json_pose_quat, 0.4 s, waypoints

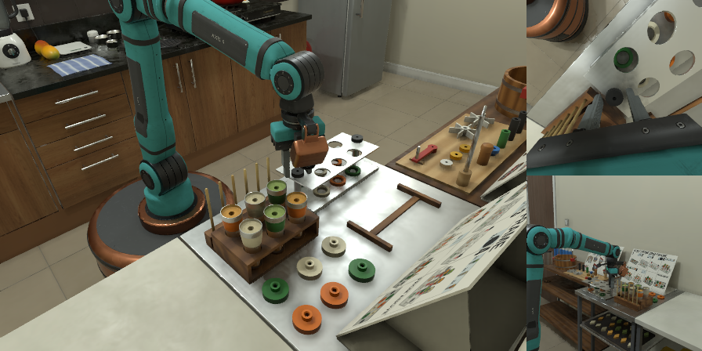R 666 -109 90, 0 0 -100, 72 70 0, 42. Camera 997 -751 570, -46 69 -56, 85 52 -5
{"arm": {"position": [0.666, -0.109, 0.090], "rotation": [0.001, -0.388, -0.922, 0.001], "gripper": 0.042}}

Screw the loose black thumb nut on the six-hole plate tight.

{"arm": {"position": [0.666, -0.108, 0.091], "rotation": [0.002, 0.102, -0.995, 0.001]}}
